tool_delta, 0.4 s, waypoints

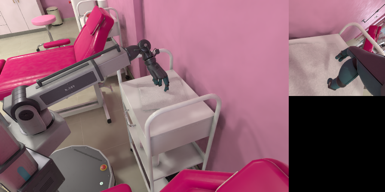R 50 639 863, 0 100 0, 66 0 -75, 68, tips 15 6 122, 24 89 122, 6 89 123, -9 31 78, -18 32 70. Camera 1453, -4 63 77, 100 7 0

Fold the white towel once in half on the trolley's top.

R504499504500500534501t501499500i500500500m500500500r500500500l500500501
